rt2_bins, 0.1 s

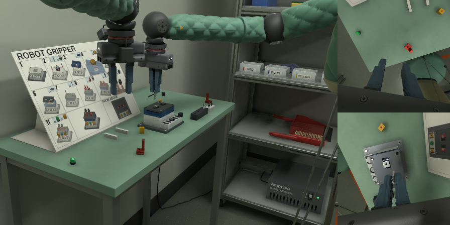R 677 241 929, -1 -1 -100, 92 39 -1, 7. L 516 466 992, 0 0 -100, -16 -99 0, 30. Base. Camera -243 906 1224, 74 -59 -32, -61 -79 4

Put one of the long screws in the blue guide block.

0 129 135 126 128 128 128 255 128 128 128 128 128 128 186 128 128 128
